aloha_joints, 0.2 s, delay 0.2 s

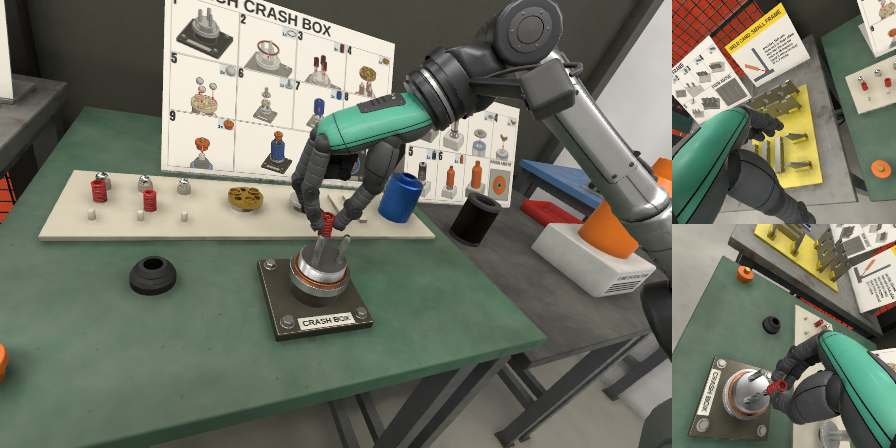R joints 120 90 -64 121 120 -82 -18, 450 -278 102, 1 0 -100, 57 82 0, 7, tips 15 37 124, 24 60 125, 6 58 125, -10 41 60, -21 40 55. L joints 148 33 -64 99 92 -115 66, 469 83 285, 0 0 -100, -100 0 0, 96, tips 15 12 123, 21 -106 124, 4 -106 125, -13 -107 122, -28 -104 102. Torso joints 60. Base. Head -42 14. Camera 254 -63 269, 56 -65 -51, -61 -74 27
[2.586, 0.577, -1.109, 1.734, 1.603, -2.007, 1.155, 1.00, 0.015, 0.012, 0.123, 0.021, -0.106, 0.124, 0.004, -0.106, 0.125, -0.013, -0.107, 0.122, -0.028, -0.104, 0.102, 2.092, 1.572, -1.117, 2.106, 2.088, -1.427, -0.319, 0.08, 0.015, 0.037, 0.124, 0.024, 0.060, 0.125, 0.006, 0.058, 0.125, -0.010, 0.041, 0.060, -0.021, 0.040, 0.055, 0.060, 0.000, 0.000, 0.000, -0.732, 0.243]

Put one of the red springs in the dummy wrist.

[2.585, 0.577, -1.109, 1.734, 1.603, -2.007, 1.155, 1.00, 0.015, 0.012, 0.123, 0.021, -0.106, 0.124, 0.004, -0.106, 0.125, -0.013, -0.107, 0.122, -0.028, -0.104, 0.102, 2.075, 1.586, -1.128, 2.125, 2.080, -1.400, -0.327, 0.00, 0.016, 0.041, 0.123, 0.023, 0.057, 0.125, 0.006, 0.056, 0.124, -0.010, 0.041, 0.060, -0.021, 0.040, 0.055, 0.060, 0.000, 0.000, 0.000, -0.732, 0.243]
